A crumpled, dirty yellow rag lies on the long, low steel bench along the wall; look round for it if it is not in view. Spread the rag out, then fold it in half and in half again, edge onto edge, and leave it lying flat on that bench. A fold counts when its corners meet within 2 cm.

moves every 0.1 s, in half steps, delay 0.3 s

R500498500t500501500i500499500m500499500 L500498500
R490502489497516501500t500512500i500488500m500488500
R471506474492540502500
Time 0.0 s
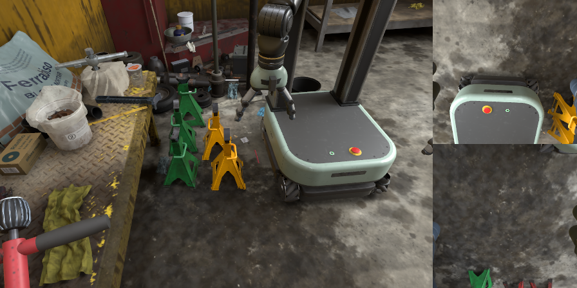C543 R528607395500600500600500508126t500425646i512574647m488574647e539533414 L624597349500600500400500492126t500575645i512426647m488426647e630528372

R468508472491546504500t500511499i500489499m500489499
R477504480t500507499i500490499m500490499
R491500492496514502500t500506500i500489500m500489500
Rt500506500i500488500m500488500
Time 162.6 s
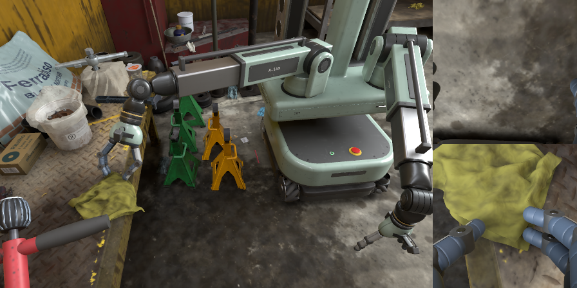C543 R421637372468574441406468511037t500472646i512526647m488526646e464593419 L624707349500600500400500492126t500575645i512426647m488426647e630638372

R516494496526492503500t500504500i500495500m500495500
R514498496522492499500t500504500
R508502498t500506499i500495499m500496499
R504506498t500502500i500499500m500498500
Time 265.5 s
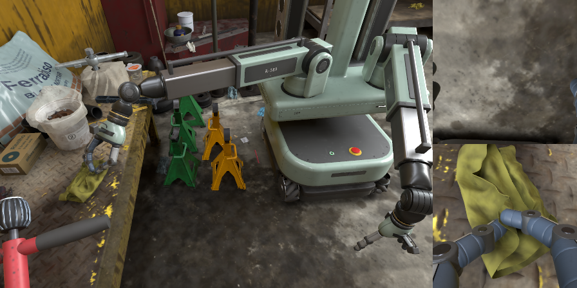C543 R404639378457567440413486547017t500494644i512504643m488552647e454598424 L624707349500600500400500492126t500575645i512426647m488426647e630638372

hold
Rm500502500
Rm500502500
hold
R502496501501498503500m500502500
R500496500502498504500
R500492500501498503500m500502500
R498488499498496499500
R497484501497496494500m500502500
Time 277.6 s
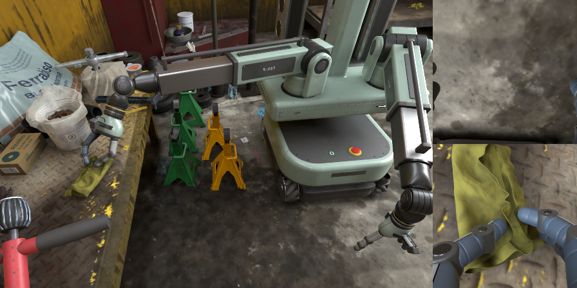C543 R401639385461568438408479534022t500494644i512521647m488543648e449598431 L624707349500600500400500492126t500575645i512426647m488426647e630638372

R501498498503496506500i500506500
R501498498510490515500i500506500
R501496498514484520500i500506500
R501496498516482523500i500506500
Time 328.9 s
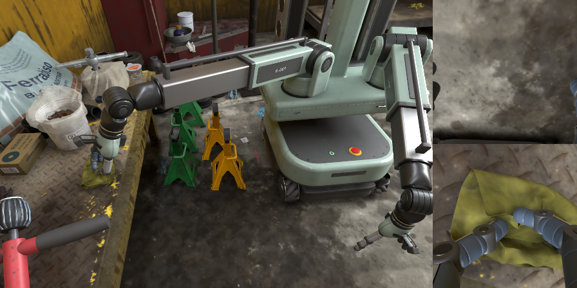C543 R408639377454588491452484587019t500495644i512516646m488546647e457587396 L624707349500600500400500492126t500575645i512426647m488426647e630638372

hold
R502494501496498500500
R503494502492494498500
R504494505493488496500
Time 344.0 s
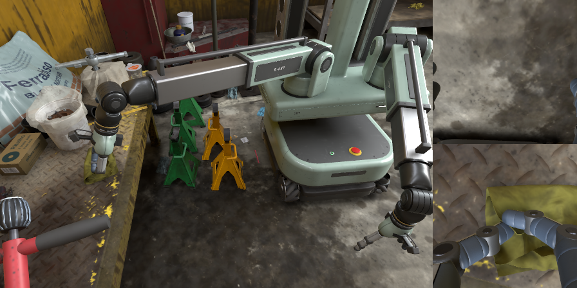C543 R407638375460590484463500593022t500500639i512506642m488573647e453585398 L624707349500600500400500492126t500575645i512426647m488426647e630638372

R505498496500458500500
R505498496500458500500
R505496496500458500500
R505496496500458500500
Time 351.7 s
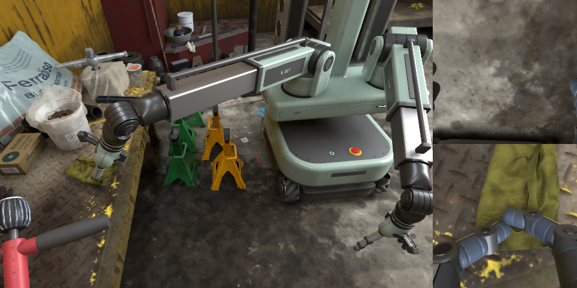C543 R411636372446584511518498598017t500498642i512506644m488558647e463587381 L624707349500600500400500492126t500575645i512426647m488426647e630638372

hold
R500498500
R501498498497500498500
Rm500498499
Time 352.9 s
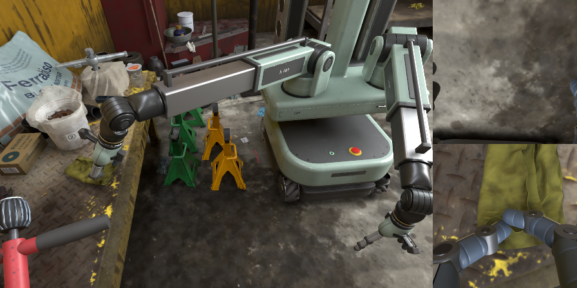C543 R410637372451587505526509596016t500498642i512506644m488555646e460586384 L624707349500600500400500492126t500575645i512426647m488426647e630638372

Rm500507499
Rm500507498
Rm500505497
Rm500501497
Rm500498498
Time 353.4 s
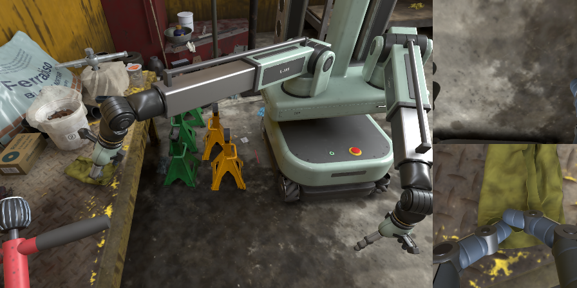C543 R410636372451587505526509596018t500498642i512506644m488559648e460586384 L624707349500600500400500492126t500575645i512426647m488426647e630638372

Rm500495500
Rm500496502
hold
hold
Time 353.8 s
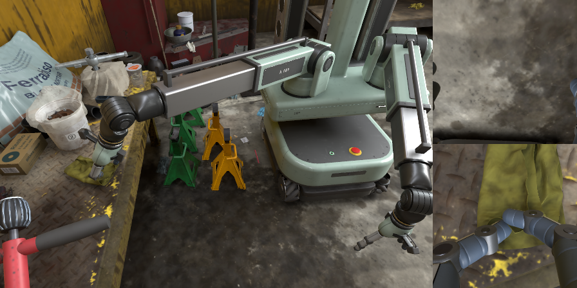C543 R410637372451587505526509596019t500498642i512506644m488561644e460586384 L624707349500600500400500492126t500575645i512426647m488426647e630638372

Rm500498502
hold
Rm500497502
hold
Rm500497501
Rm500497499
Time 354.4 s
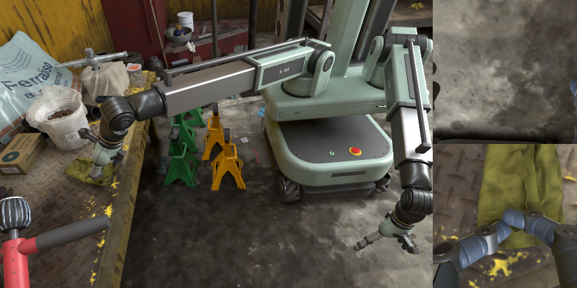C543 R410637372451587505526509596017t500498642i512506644m488558647e460586384 L624707349500600500400500492126t500575645i512426647m488426647e630638372

hold
R500500500m500499498
Rm500500498
Rm500502498
Rm500503499
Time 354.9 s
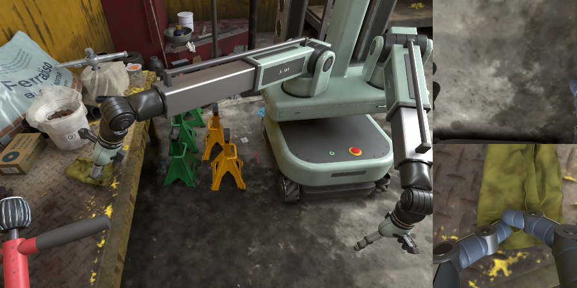C543 R410637372451587505526509596016t500498642i512506644m488556647e460586384 L624707349500600500400500492126t500575645i512426647m488426647e630638372

Rm500502501
hold
Rm500499502
Rm500499502
Rm500498502
Rm500498502
hold
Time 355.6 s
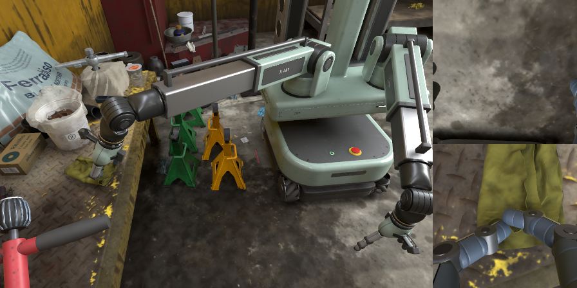C543 R410637372451587505526509596017t500498642i512506644m488558646e460586384 L624707349500600500400500492126t500575645i512426647m488426647e630638372

hold
Rm500498499
Rm500499498
Rm500502497
Rm500491499
Rm500481501
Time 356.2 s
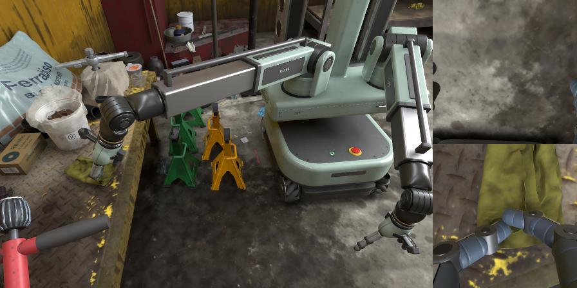C543 R411636372452587505526509596017t500498642i512506644m488557647e460586384 L624707349500600500400500492126t500575645i512426647m488426647e630638372

Rm500481501
Rm500481499
Rm500482498
Rm500491499
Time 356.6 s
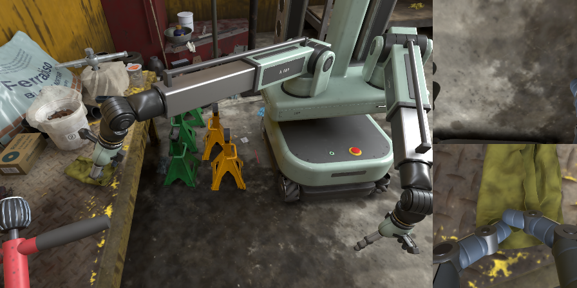C543 R410637372451587505526509596012t500498642i512506644m488547646e460586384 L624707349500600500400500492126t500575645i512426647m488426647e630638372

Rm500501501
Rm500506501
Rm500506501
hold
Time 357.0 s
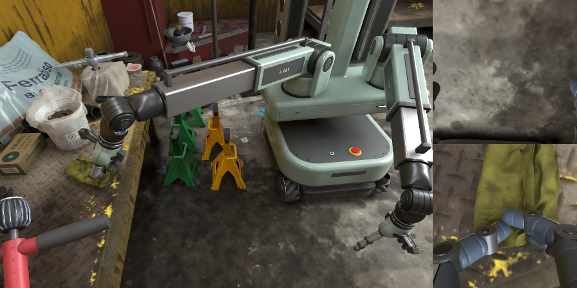C543 R410637372451587505526509596003t500498642i512506644m488529645e460586384 L624707349500600500400500492126t500575645i512426647m488426647e630638372

hold
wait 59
R503498499512496507500
R505500499525492512500
R506500497536490518500
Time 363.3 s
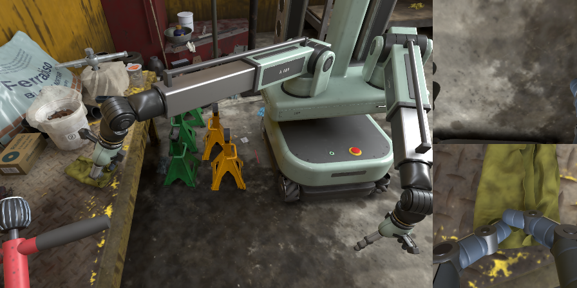C543 R410637372451587505526509596006t500498642i512506644m488536646e460586384 L624707349500600500400500492126t500575645i512426647m488426647e630638372

R506500497537490519500
R507502500535488516500
R510504499530486508500
R510504499527486504500
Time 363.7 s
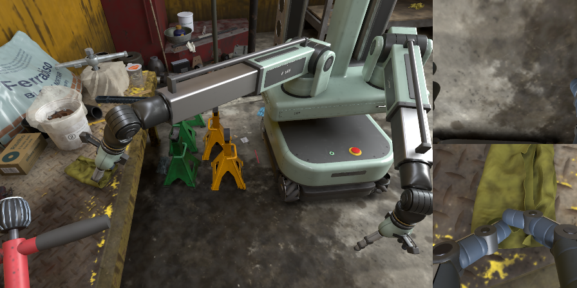C543 R411637372445582514522497598006t500498642i512506644m488536646e463588380 L624707349500600500400500492126t500575645i512426647m488426647e630638372

R511504497524488502500
R508502498518492501500
hold
hold
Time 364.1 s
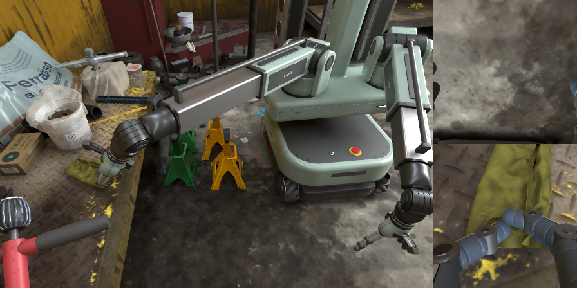C543 R412638372439576524515481597006t500498642i512506644m488536646e467593375 L624707349500600500400500492126t500575645i512426647m488426647e630638372

hold
hold
Rm500509500
hold
hold
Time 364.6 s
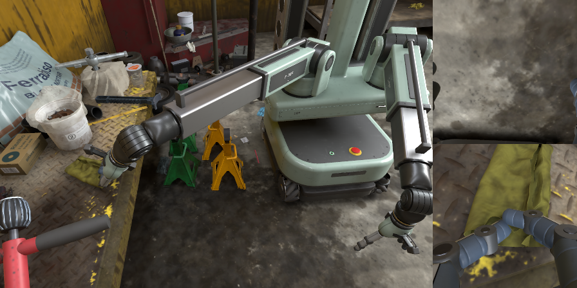C543 R413638372438574527512475596006t500497642i512506644m488536646e469594373 L624707349500600500400500492126t500575645i512426647m488426647e630638372

hold
hold
hold
hold
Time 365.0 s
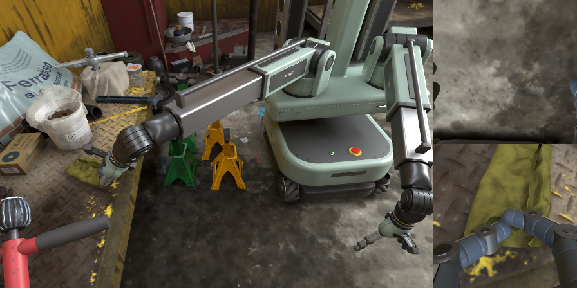C543 R413638372438574527512475596011t500497642i512506644m488544646e469594372 L624707349500600500400500492126t500575645i512426647m488426647e630638372

hold
hold
hold
hold
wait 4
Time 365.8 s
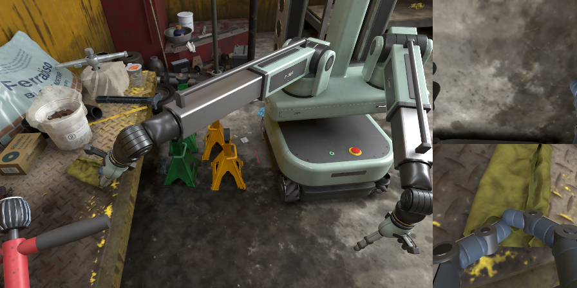C543 R413638372438574527512475596011t500497642i512506644m488544646e469594373 L624707349500600500400500492126t500575645i512426647m488426647e630638372

hold
hold
hold
hold
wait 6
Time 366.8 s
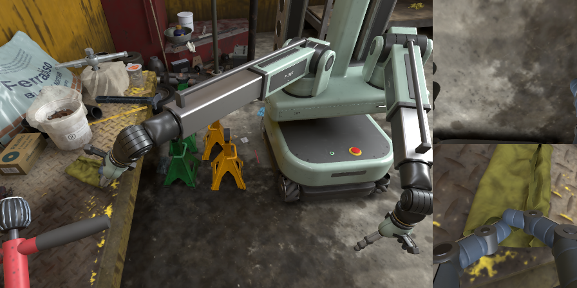C543 R413638372438574527512475596011t500497642i512506644m488544646e469594373 L624707349500600500400500492126t500575645i512426647m488426647e630638372

hold
hold
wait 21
R502498501491500495500
R502498501481500489500
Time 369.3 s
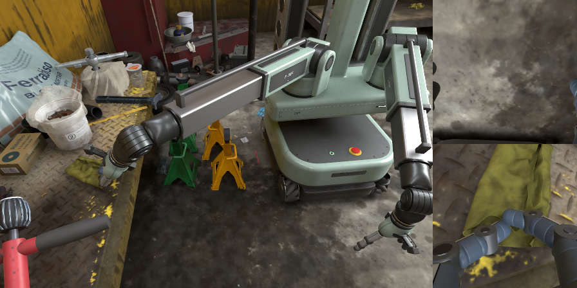C543 R413638372438574527512475596011t500497642i512506644m488544646e469594373 L624707349500600500400500492126t500575645i512426647m488426647e630638372

R501496503475500483500
R501498505472502481500
R502498504473502479500
R502498504473502482500
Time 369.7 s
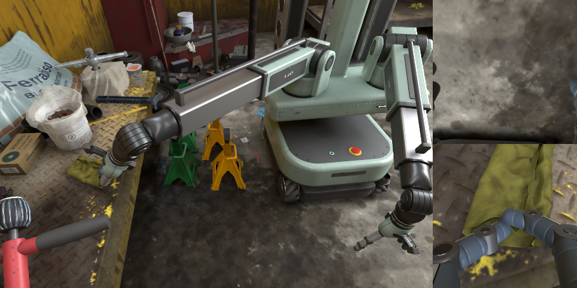C543 R413638372440577524512479597011t500497642i512506644m488544646e468593374 L624707349500600500400500492126t500575645i512426647m488426647e630638372

R501496503480500486500
hold
Rm500499501
Rm500498501
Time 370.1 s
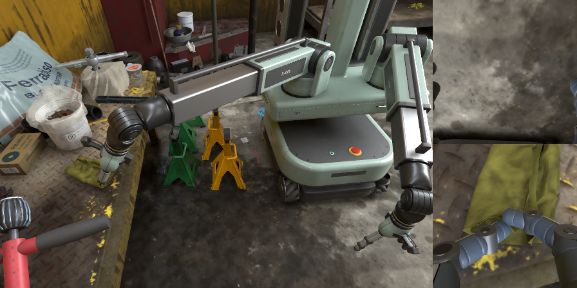C543 R413639372449585511511493599011t500497642i512506644m488545646e463589381 L624707349500600500400500492126t500575645i512426647m488426647e630638372

hold
Rm500497501
Rm500493501
Rm500485500
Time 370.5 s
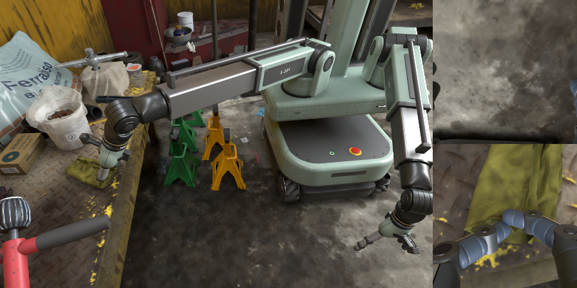C543 R413638372452588507511497599011t500497642i512506644m488545647e462587383 L624707349500600500400500492126t500575645i512426647m488426647e630638372

R501504498
hold
hold
hold
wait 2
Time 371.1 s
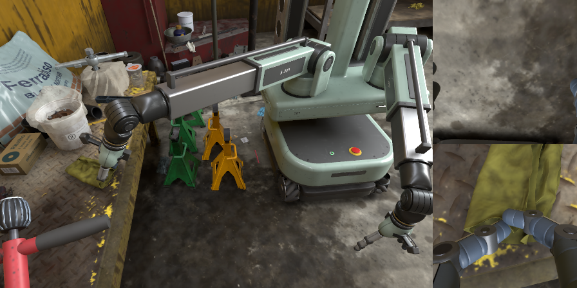C543 R413638372452588508511497599006t500497642i512506644m488535647e462587383 L624707349500600500400500492126t500575645i512426647m488426647e630638372

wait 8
R501504503497498501500
R500502504497494501500
R500502507496492500500
R502502508495492501500
R501502510495492501500
R502502508495490501500
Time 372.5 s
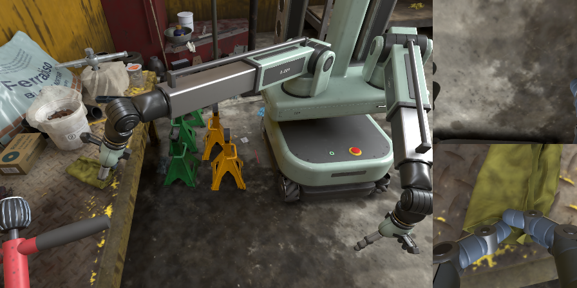C543 R413638373452588506509498600005t500497642i512506644m488533647e462587384 L624707349500600500400500492126t500575645i512426647m488426647e630638372

R502502508496490500500
R502502508497492501500
R500502507497494501500
hold
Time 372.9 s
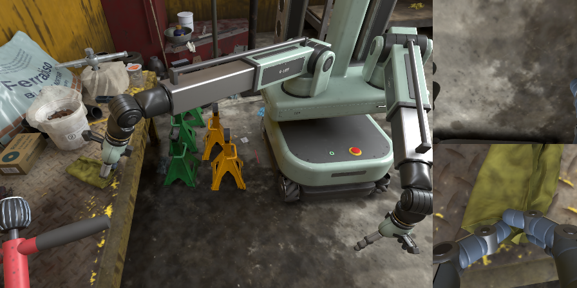C543 R414638374452588501504500600003t500497642i512506644m488529646e463587388 L624707349500600500400500492126t500575645i512426647m488426647e630638372

hold
hold
Rm500490501
Rm500492502
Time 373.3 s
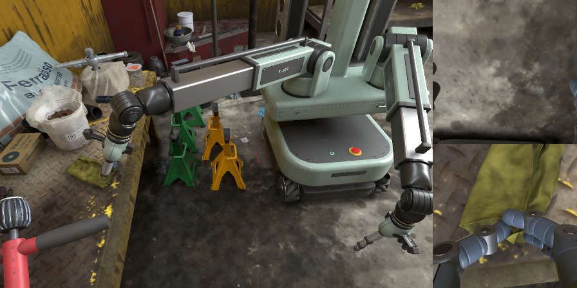C543 R414638375452588499501502600002t500497642i512506644m488526646e463587390 L624707349500600500400500492126t500575645i512426647m488426647e630638372

hold
hold
hold
hold
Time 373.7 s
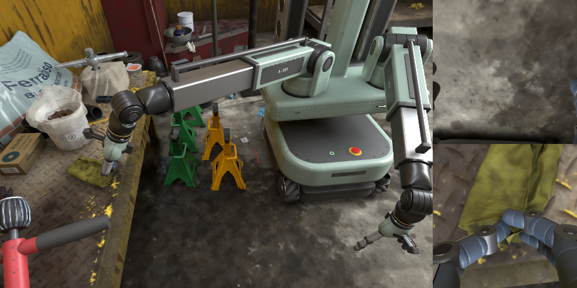C543 R414638375452588499501502600000t500497642i512506644m488521647e463587391 L624707349500600500400500492126t500575645i512426647m488426647e630638372

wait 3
R499504502500498500500
R500504504500496500500
R499504506500492500500
R499504509499492502500
R499504509499492502500
R499504509499492502500
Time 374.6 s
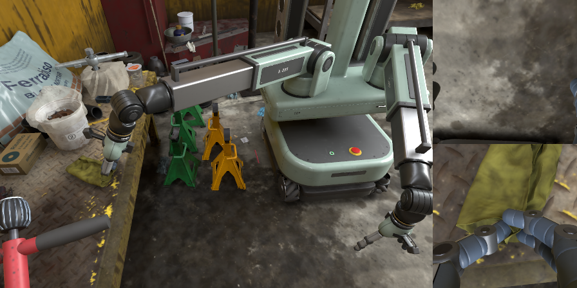C543 R414638376452588498499501600000t500497642i512506644m488519647e463587391 L624707349500600500400500492126t500575645i512426647m488426647e630638372

hold
hold
hold
hold
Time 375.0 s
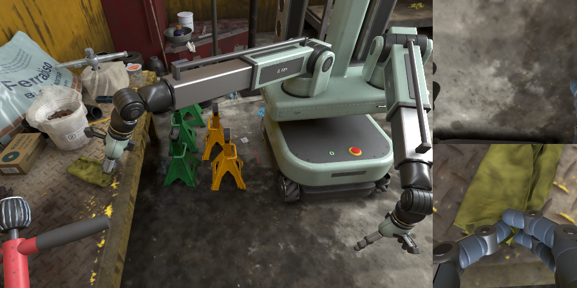C543 R414638377452587496494502600000t500497642i512506644m488515646e464587394 L624707349500600500400500492126t500575645i512426647m488426647e630638372

Rm500486495
hold
hold
R500498500500500500500m500490496
Rm500489496
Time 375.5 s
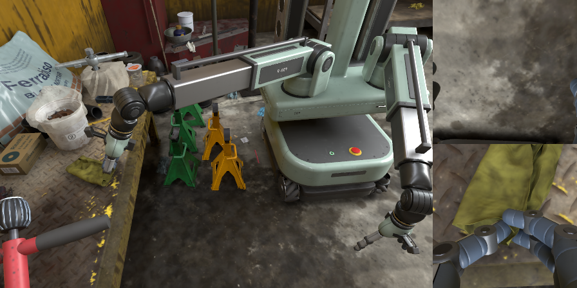C543 R414638377452587495494502600000t500497642i512506644m488510645e464587394 L624707349500600500400500492126t500575645i512426647m488426647e630638372

hold
Rm500488495
hold
Rm500488495
Rm500488495
Rm500487495
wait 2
R502500504m500487494
R504498509
R505498512
R505498515m500487494
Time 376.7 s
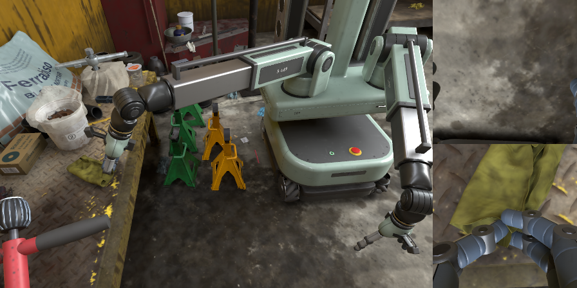C543 R414638377452588495494502600000t500495643i512505643m488506645e463587394 L624707349500600500400500492126t500575645i512426647m488426647e630638372

R505498515
R505498515
Rm500487494
hold
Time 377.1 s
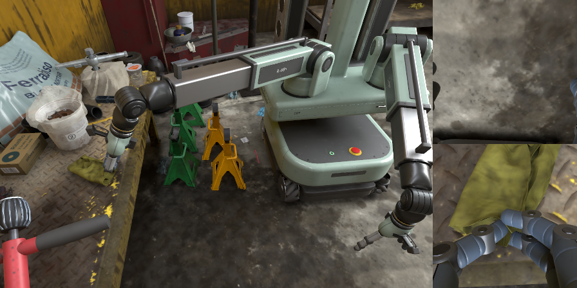C543 R414638379452587495494502600000t500495643i512505643m488505645e464587396 L624707349500600500400500492126t500575645i512426647m488426647e630638372

hold
Rm500487494
hold
Rm500486494
R500496500
R500492500
R500490500
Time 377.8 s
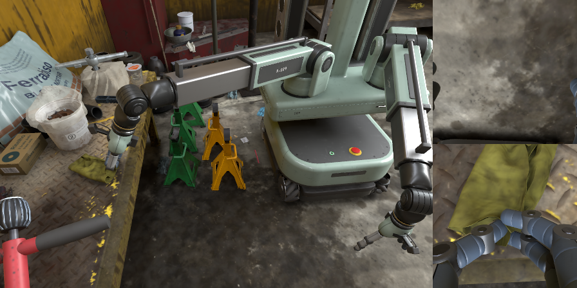C543 R415638381452588495494502600000t500494643i512504643m488504645e465587398 L624707349500600500400500492126t500575645i512426647m488426647e630638372

hold
hold
hold
hold
Rt500498502i500509503m500502499
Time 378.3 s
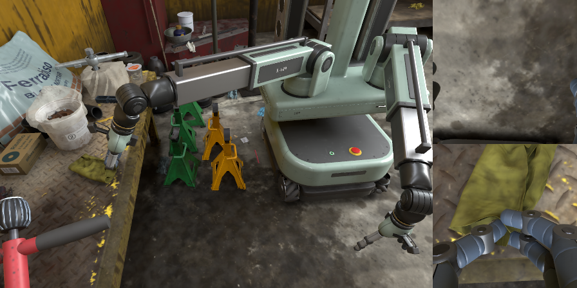C543 R415637381452588495494502600000t500493643i512504643m488504646e465587398 L624707349500600500400500492126t500575645i512426647m488426647e630638372

Ri500513503m500508499
Rm500508499
Ri500512501m500510500
Ri500512501m500512501
Ri500511501m500513502
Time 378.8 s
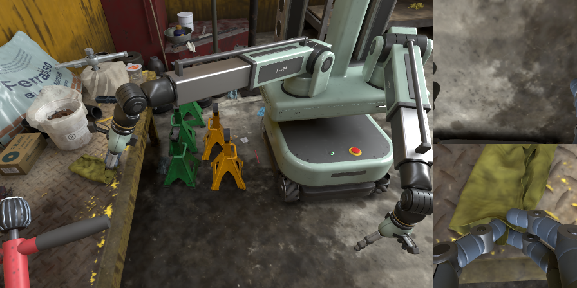C543 R415637381452587495494502600001t500492645i512512645m488507645e465586398 L624707349500600500400500492126t500575645i512426647m488426647e630638372

Rm500513501
Ri500504500
hold
hold
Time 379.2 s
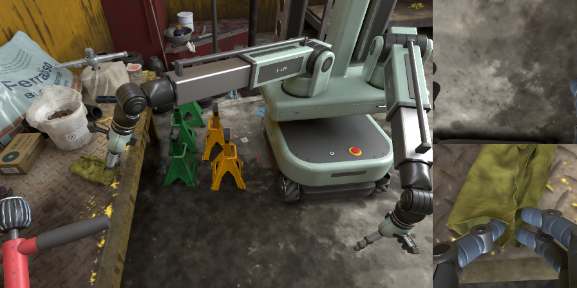C543 R415637381452587495494502600015t500491645i512525647m488521646e465586398 L624707349500600500400500492126t500575645i512426647m488426647e630638372

hold
R503488499
R503478499
R504472498
R503470495
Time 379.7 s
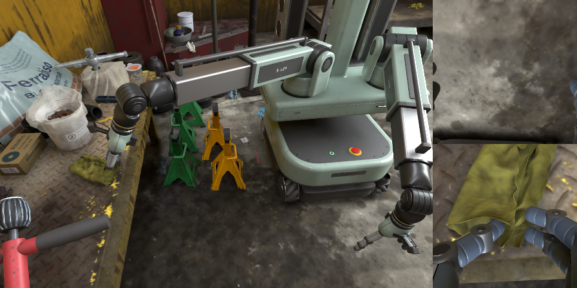C543 R415637381452587495494502600019t500491646i512528647m488527646e465586398 L624707349500600500400500492126t500575645i512426647m488426647e630638372

R498476487501504503500
R493480477500508507500
R489484471501512510500
R486486469503514511500
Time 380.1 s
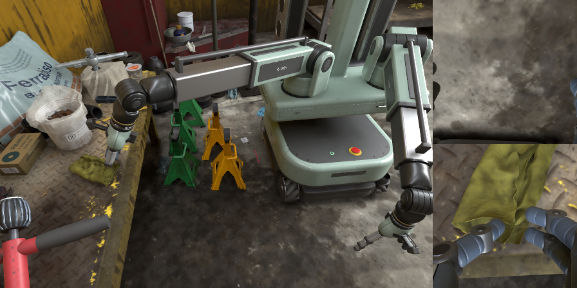C543 R415634380452588495494502600019t500491646i512528647m488527646e465584397 L624707349500600500400500492126t500575645i512426647m488426647e630638372

R486486469503514511500
R487486467501514510500
R487486467501514510500
R488488470501512510500
